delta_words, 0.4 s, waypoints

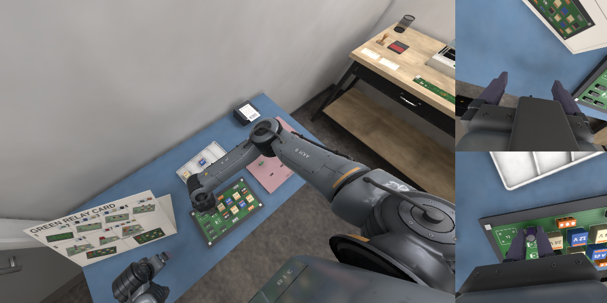R -84 839 104, 0 100 1, 82 -1 57, 24. L -268 778 -124, 0 100 0, 68 0 74, 94. Base. Camera 1739, 0 90 43, 100 0 0

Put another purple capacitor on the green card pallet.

R right 3 up 21 away 4 tipaway 0 L right 0 B500500500
